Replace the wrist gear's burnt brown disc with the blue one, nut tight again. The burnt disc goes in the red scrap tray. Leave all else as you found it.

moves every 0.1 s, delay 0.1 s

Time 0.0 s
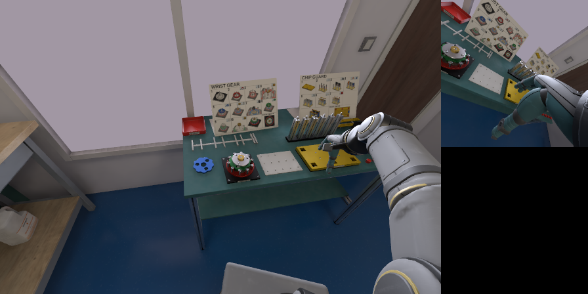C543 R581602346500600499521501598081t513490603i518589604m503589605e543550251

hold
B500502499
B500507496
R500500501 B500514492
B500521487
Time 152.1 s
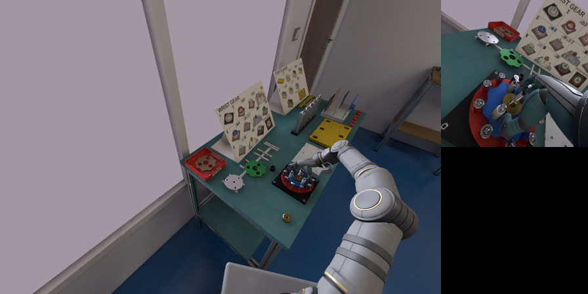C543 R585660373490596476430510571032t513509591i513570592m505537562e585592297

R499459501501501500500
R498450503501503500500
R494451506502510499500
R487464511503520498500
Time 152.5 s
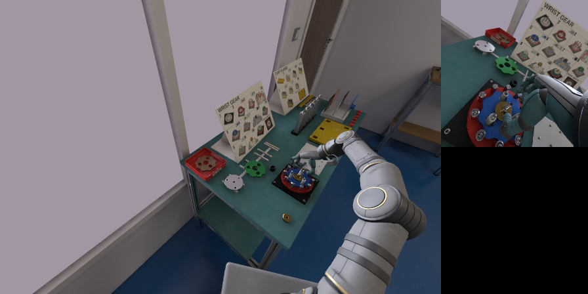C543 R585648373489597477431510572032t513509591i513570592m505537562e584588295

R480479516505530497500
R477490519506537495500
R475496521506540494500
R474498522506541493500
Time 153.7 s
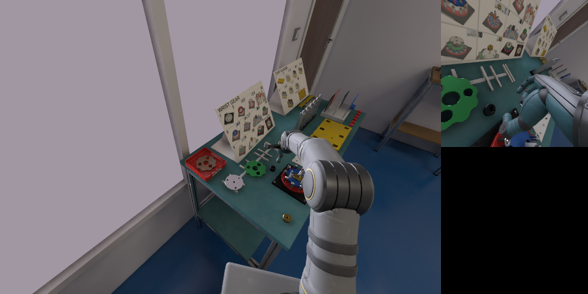C543 R564649391497600498535503594032t513509591i513570592m505537562e548567296

R499527500
R500516500
hold
hold
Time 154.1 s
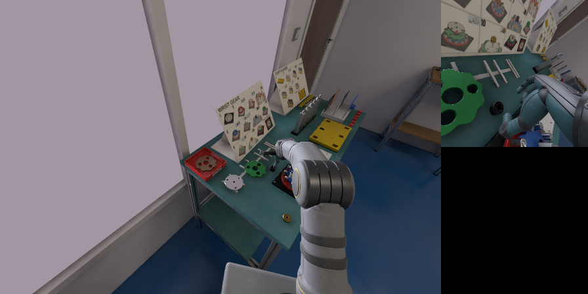C543 R563657392498600499537502593032t513509591i513570592m505537562e545570300

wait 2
Ri500500501
Rt501497505i500504507m499500508
Rt502491511i503511512m499506526
Rt501485512i503514511m499529539
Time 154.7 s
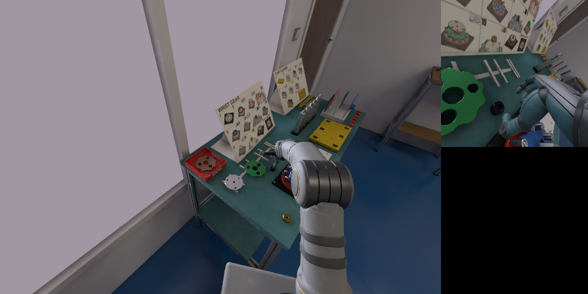C543 R563657392498600499537501593035t513507594i513573596m505536567e545571300

Rt500484507i505511506m501547533
Rt499490502i505504502m501541516
Rt499495500i504503500m501528503
hold
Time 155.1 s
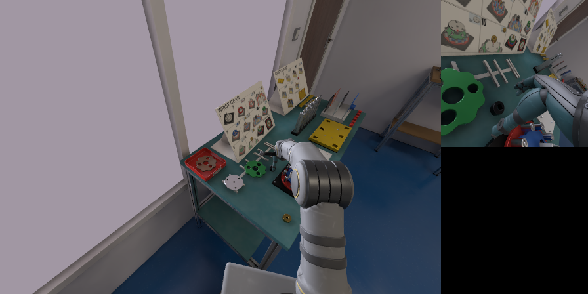C543 R563657392498600499537501593081t514491604i519587605m505580606e545571300

hold
R500503500t499506501i500493501m500493500
R499507500500499500500t499512501i500488501m500488500
R499510500499498499500t500515501i500488500m500488500
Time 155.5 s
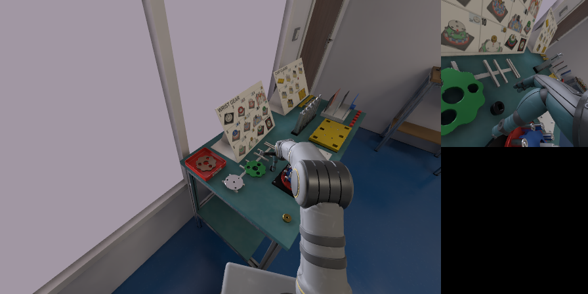C543 R563658392498600499537501593079t513493604i520584606m505584605e545571300

R499511500499497499500t500512500i500490500m500488500
R499510501500497499500t500511500i500489500m500488500
R499511501500497500500t500506500i500497500m500497500
R499513501t501526496i499487499m500489498
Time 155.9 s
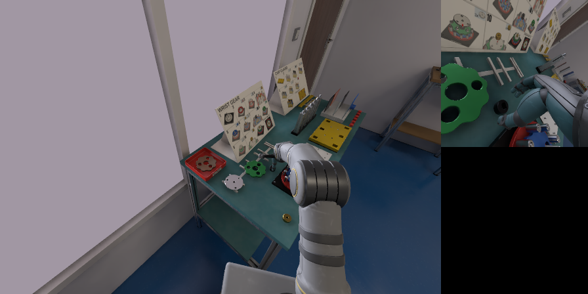C543 R563661392500600498535502594049t513508605i520570606m505569605e545572301

R500515501500498500500t500503500i500497500m500497500
R500515500t501515497i500491499m500490498
R500513500t500491501i501502500m500502501
R500509499
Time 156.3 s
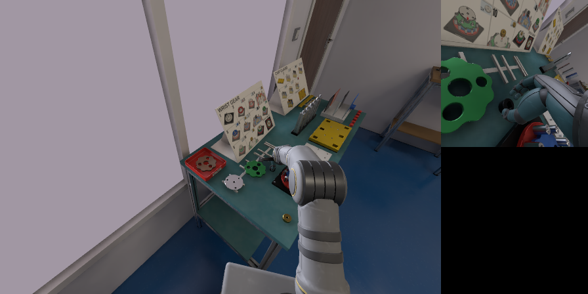C543 R563666392500600498533502595027t513522603i520562605m505562604e545575303

Rm500504501
R501502500
hold
hold
